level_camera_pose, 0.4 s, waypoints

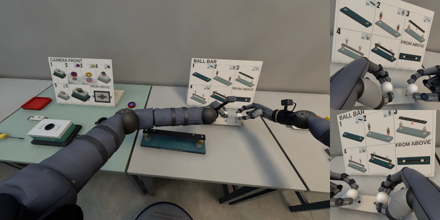R 405 467 426, -73 66 15, 19 0 98, 21, tips 15 26 124, 24 61 126, 6 63 125, -9 40 59, -21 40 54. L 318 457 430, 78 63 7, 9 0 -100, 20, tips 15 -28 124, 24 -61 125, 6 -65 125, -10 -40 60, -21 -41 54. Camera 556, 0 71 70, 100 0 0
R601617357427566515519500598021t500500500i500500500m500500500r500500500l500500500 L579614358578563507509500400020t500500500i500500500m500500500r500500500l500500500

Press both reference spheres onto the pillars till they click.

R586608349426566514518500598006t502523493i497489496m500489496r499501497l500502497 L557608351578563503503500400005t502478493i499511497m500511496r500499497l500499497
